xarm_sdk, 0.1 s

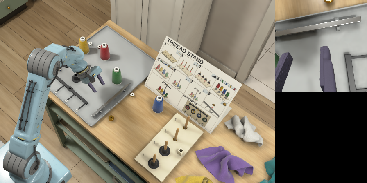R 525 72 104, 0 -62 -79, -100 0 0, 46. Base. Camera -21 -639 1464, 42 34 -84, 66 -75 2
arm.set_servo_cartesian([525.5, 72.4, 103.8, -179.8, -38.0, -90.1])
arm.set_gripper_position(546)
base.move(0.0, 0.0, 0.0)

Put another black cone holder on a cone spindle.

arm.set_servo_cartesian([527.5, 125.1, 97.3, -179.8, -37.9, -89.9])
